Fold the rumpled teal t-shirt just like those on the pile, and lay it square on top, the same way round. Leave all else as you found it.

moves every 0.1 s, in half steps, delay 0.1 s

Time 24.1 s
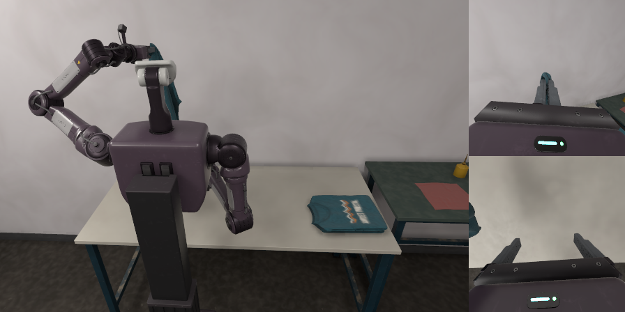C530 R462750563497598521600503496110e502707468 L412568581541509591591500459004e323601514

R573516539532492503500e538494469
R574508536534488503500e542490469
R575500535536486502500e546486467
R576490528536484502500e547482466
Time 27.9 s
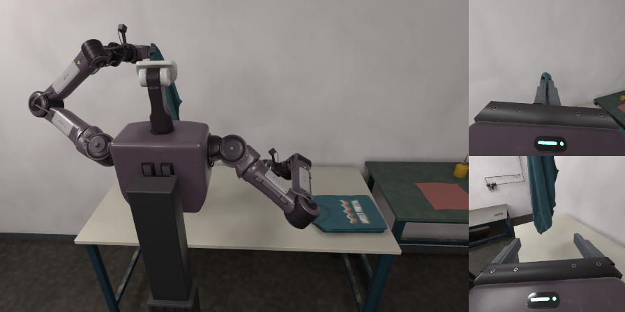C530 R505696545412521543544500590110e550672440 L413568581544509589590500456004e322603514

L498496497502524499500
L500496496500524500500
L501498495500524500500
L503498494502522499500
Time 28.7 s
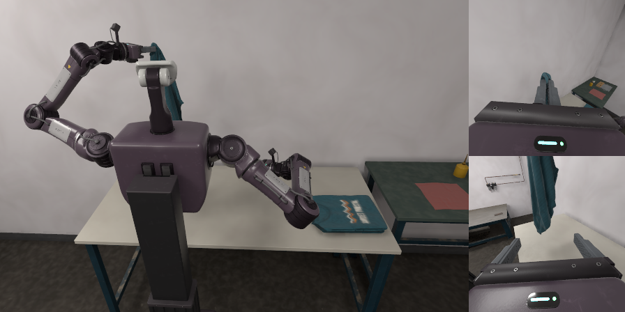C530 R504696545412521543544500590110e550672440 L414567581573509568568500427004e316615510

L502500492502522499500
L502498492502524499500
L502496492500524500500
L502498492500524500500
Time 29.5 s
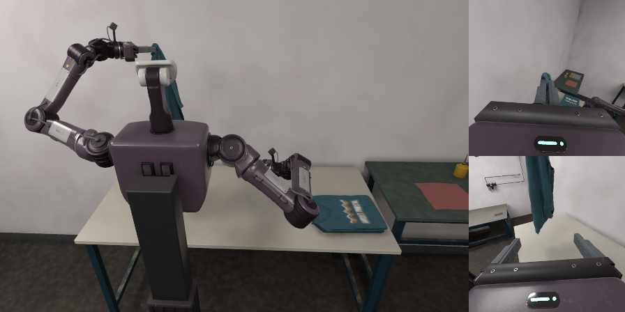C530 R504696545412521543544500590110e550672440 L415567578591509541541500409004e315617511

L500498488500524500500
L502498487500522500500
L502498487499522498500
L499496487501524497500
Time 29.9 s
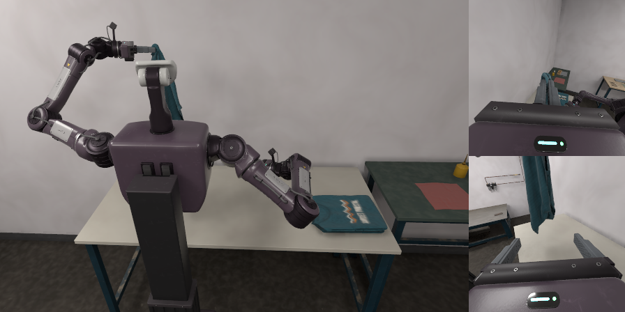C530 R504696545412521543544500590110e550672440 L415567576597509523523500403004e317618514

L501498486502524499500
L499500487500522500500
L499500487500518500500
L499500489500512500500
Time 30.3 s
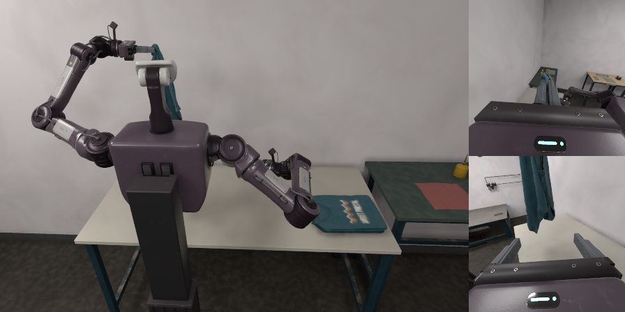C530 R504696545412521543544500590110e550672440 L415567574599508506506500400004e319618518

L500498491500506500500
L499498494
hold
hold
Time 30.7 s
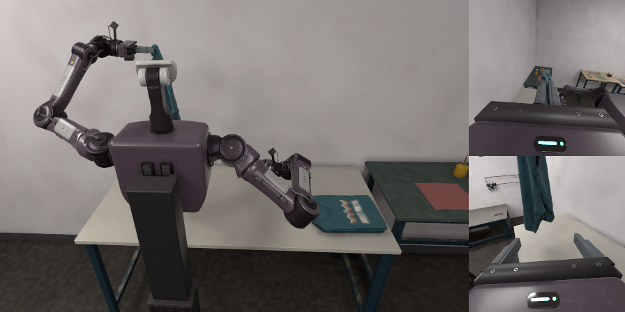C530 R504696545412521543544500590110e550672440 L416568573600509502502500400004e319618518

hold
hold
hold
hold
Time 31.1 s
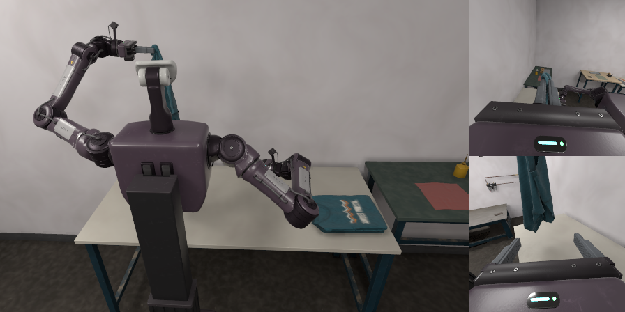C530 R504696545412521543544500590110e550672440 L415568573600509502502500400004e319618518

hold
hold
L498498497
L496498498
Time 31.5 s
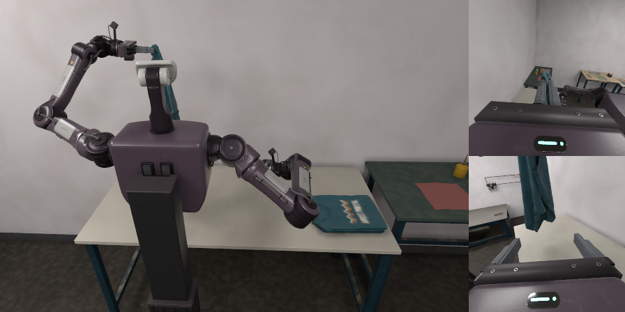C530 R504696545412521543544500590110e550672440 L415568573600509502502500400004e319618518

hold
hold
hold
hold
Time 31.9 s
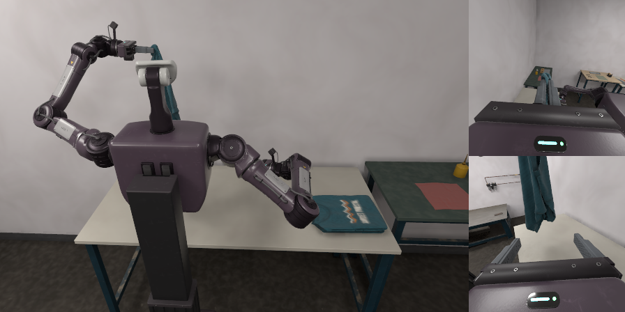C530 R504696545412521543544500590110e550672440 L415567573600509502502500400004e319618518

hold
hold
hold
hold
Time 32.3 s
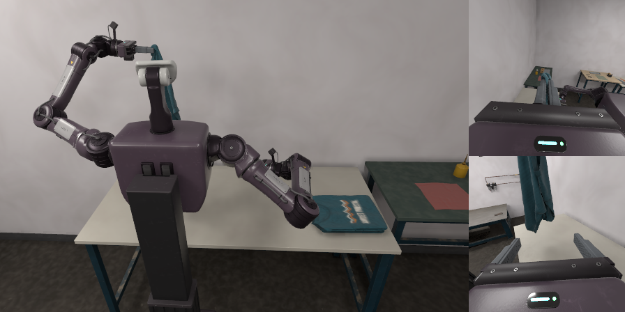C530 R504696545412521543544500590110e550672440 L415567573600509502502500400004e319618518

hold
hold
hold
hold
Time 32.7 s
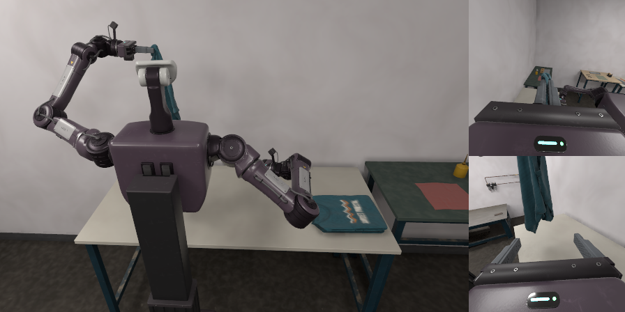C530 R504696545412521543544500590110e550672440 L415567573600509502502500400004e319618518

hold
hold
hold
hold
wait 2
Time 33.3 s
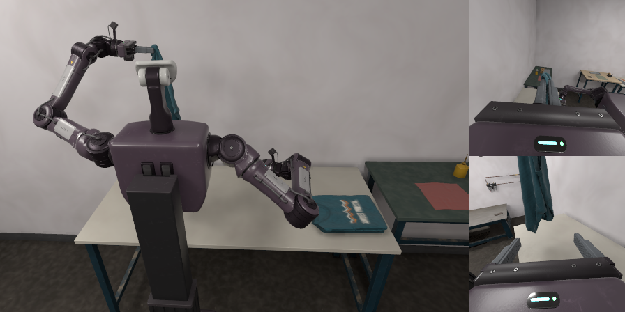C530 R504696545412521543544500590110e550672440 L415567573600509502502500400004e319618518

hold
hold
hold
hold
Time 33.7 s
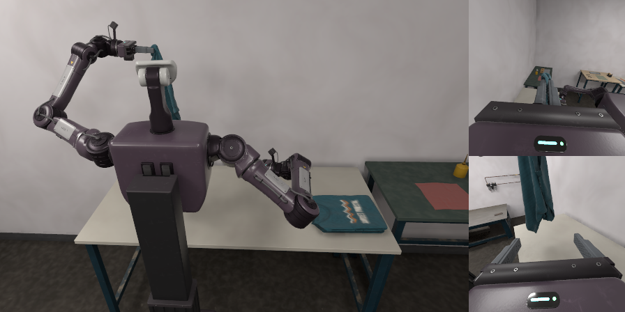C530 R504696545412521543544500590110e550672440 L415567573600509502502500400004e319618518

hold
hold
hold
hold
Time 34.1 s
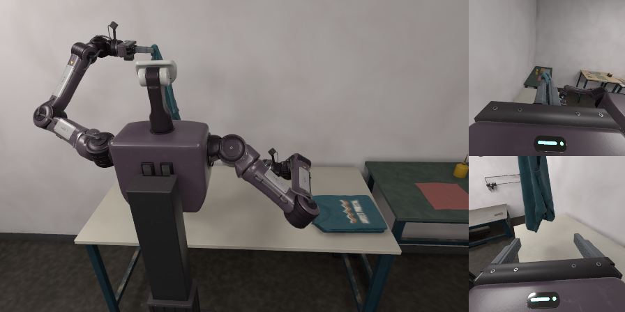C530 R504696545412521543544500590110e550672440 L415567573600509502502500400004e319618518

hold
hold
hold
hold
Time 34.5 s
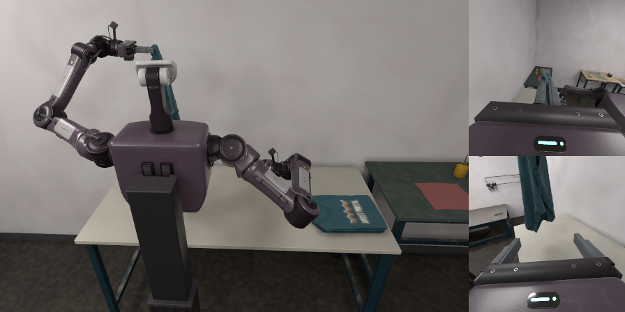C530 R504696545412521543544500590110e550672440 L415567573600509502502500400004e319618518

hold
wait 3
R492508509501498502465
R483518526
R471528542501496502500
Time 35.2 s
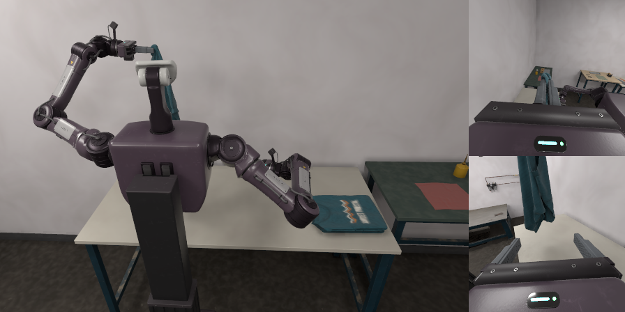C530 R504697545412521542543500590110e550672441 L415567573600509502502500400004e319618518

R463536551501494502500
R459540553500494500500
R457540550500494500500
R453538547501494502500
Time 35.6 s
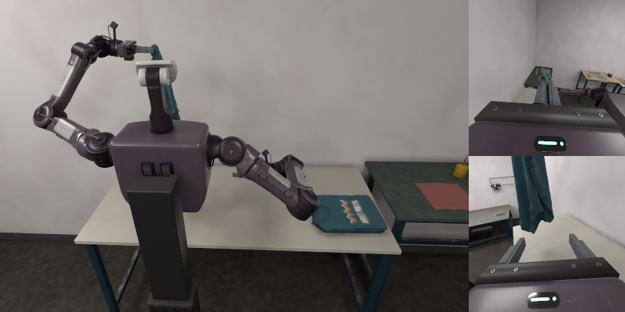C530 R496705557410519539539500592083e554675454 L415568574600509502502500400004e319618518

R451536547501494502500
R447534549500494500500
R444532551502494499500
R442530547501494502500
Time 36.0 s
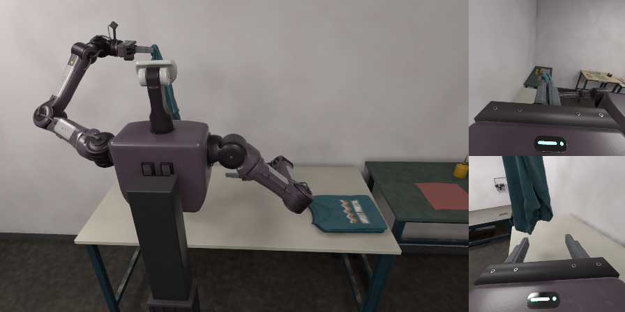C530 R484714570407518533534500594075e550683474 L415567573600509502502500400004e319618518

R440528544501494502500
R436526541501496502500
R433526540501496502500
R433524536
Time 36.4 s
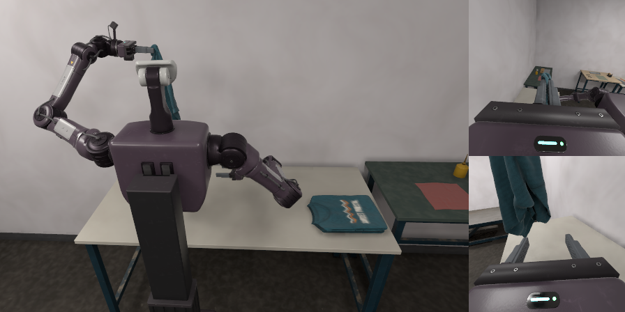C530 R470721580406516529530500596075e542689488 L415568574600509502502500400004e319618518

R432520534500498500500
R431518533501496502500
R433518532
R429518529500498500500
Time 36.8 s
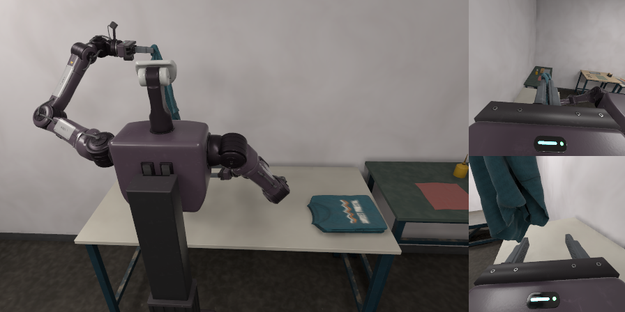C530 R455725588405514526527500596075e532692499 L415567573600509502502500400004e319618518

R429514525500496500500
R442510519
R460506511501498502500
R480502502
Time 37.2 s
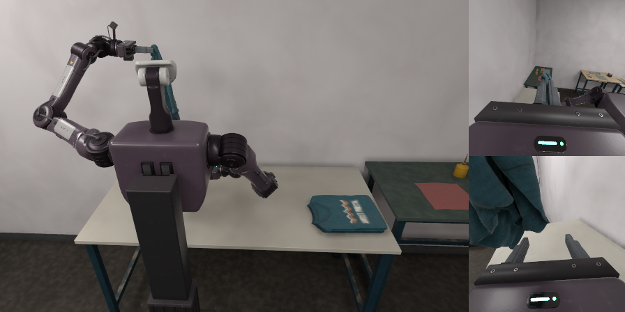C530 R441729594404514524524500597075e524692508 L415568574600509502502500400004e319618518

hold
R502498496 L504498495
hold
hold
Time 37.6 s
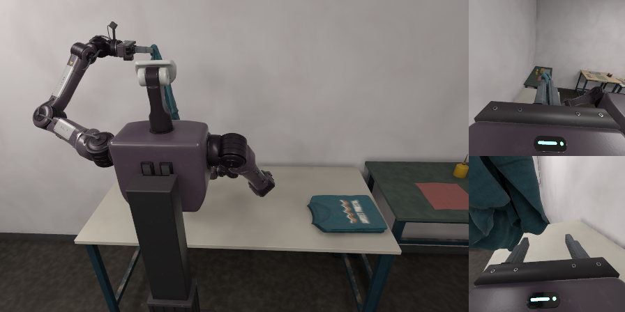C530 R439729594404513524524500597075e523692508 L415567573600509502502500400004e319618518

hold
R503498498
hold
hold
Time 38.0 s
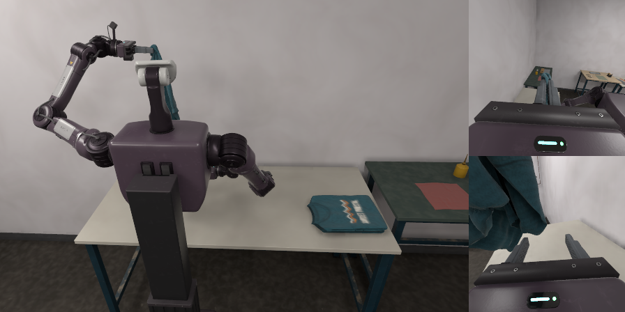C530 R439729595404513524524500597075e523692508 L415568574600509502502500400004e319618518

hold
hold
R491496496
R477494497500498500500
R464492498501496502500
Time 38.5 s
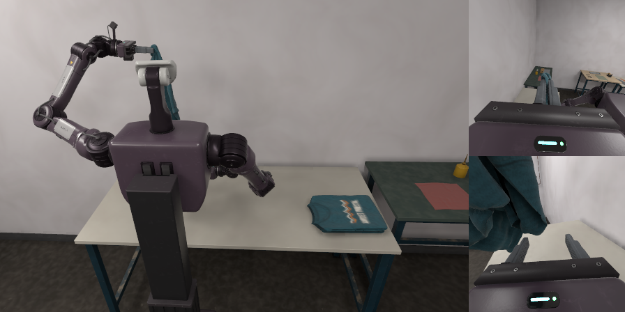C530 R437728594404513523523500597075e522692509 L415568573600509502502500400004e319618518

R454492501501494502500
R451490503501494502500
R451488503501494502500
R450490501501494502500
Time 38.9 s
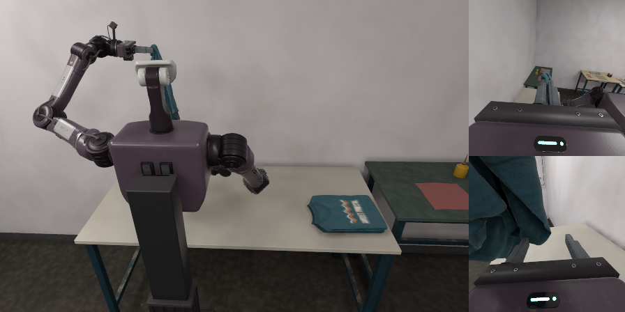C530 R426727596402512519519500598075e516692514 L414568574600509502502500400004e319618518

R451490498
R462490499498496501500
R475492496
R489496497501498502500
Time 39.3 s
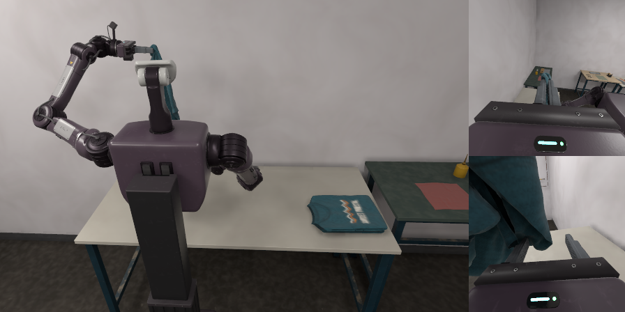C530 R418725596402511516516501599075e511691517 L414568573600509502502500400004e319618518

hold
hold
hold
hold
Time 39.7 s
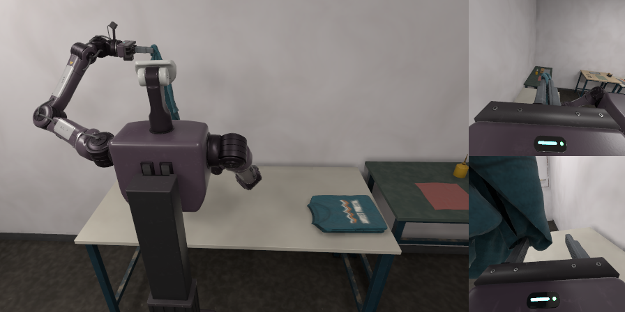C530 R417725596402510515515500599075e510690518 L415568574600509502502500400004e319618518

hold
hold
hold
hold
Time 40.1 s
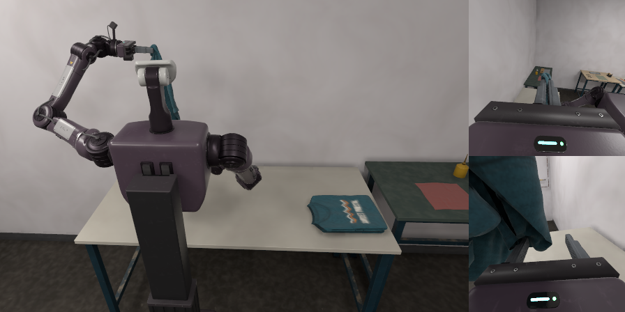C530 R417725596402510515515500599075e510690518 L414568574600509502502500400004e319618518

hold
hold
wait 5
R502496496500500500460
R502496496500500500460
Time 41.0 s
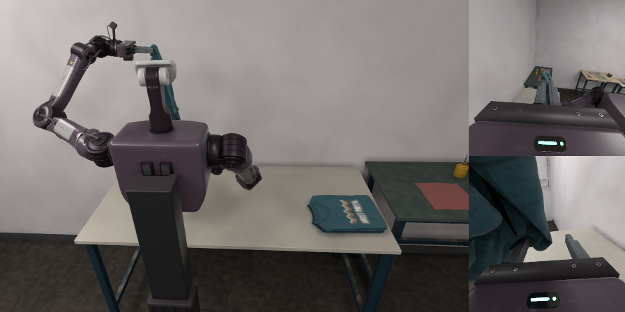C530 R417725596402510515515500599075e510690518 L414568574600509502502500400004e319618518

R502498496500500500460
hold
hold
R501498497500500500460
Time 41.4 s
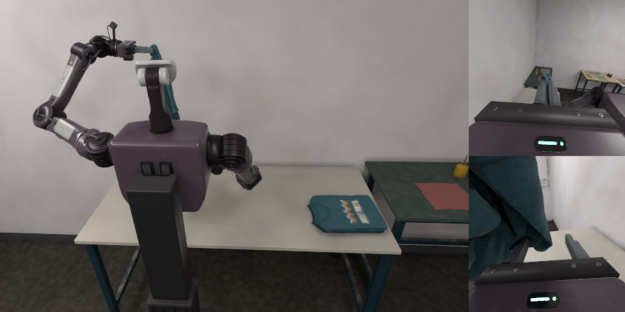C530 R417725596402511515515500599061e510690518 L415568574600509502502500400004e319618518

R501498497500500500460
R502498496500500500461
hold
hold
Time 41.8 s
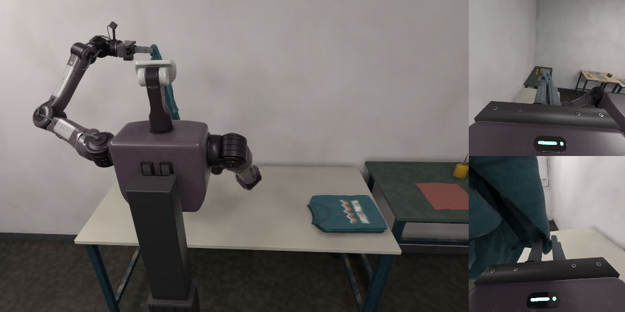C530 R417725596402511515515500599010e510690518 L414568574600509502502500400004e319618518

hold
hold
hold
hold
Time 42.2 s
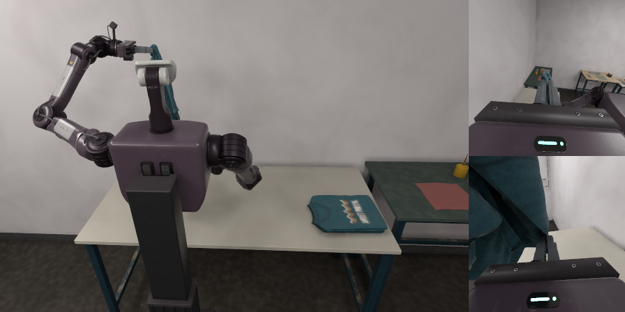C530 R417725596402511515515500599003e510690518 L415568574600509502502500400004e319618518

hold
hold
hold
hold
R519492496 L499504494
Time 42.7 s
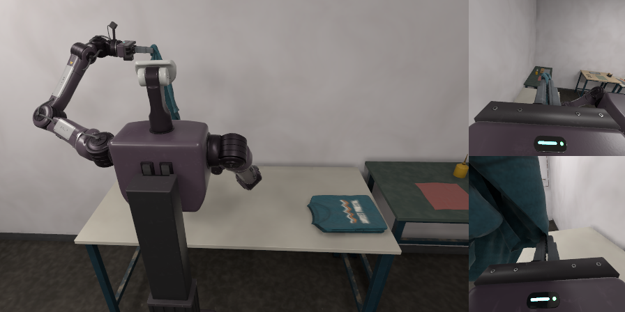C530 R417725596402511515515500599003e510690518 L414568574600509502502500400004e319618518

R537486493501500497500 L493510495
R554480490500500496500 L487516494
R566472487500500496500 L485520490
R572468484 L483522491500502500500
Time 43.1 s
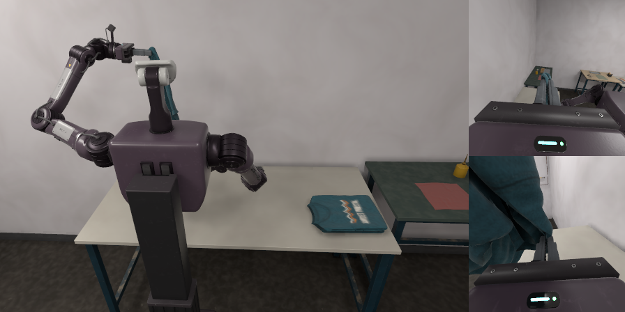C530 R427722595402514516516500599003e519691514 L411571573600508502502500400004e317620515

R572464484501500497500 L480522493
R568464486500500496500 L479524496
R567466485500498496500 L478524494
R569464484500498496500 L478524494
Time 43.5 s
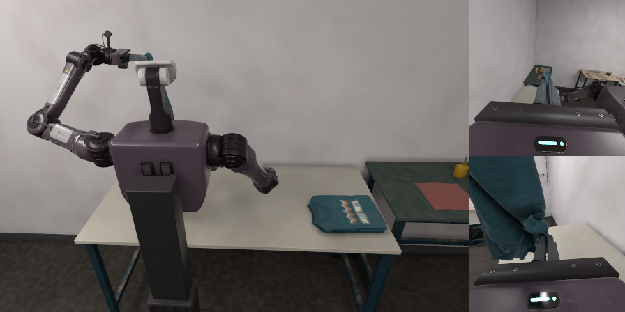C530 R441715592403517516516500599003e527689509 L407576573600508501501500400004e315623512

R571464483500500496500 L478524494
R567462480500500496500 L477524492
R565460481500500496500 L477522492
R563458480499500494500 L475522493
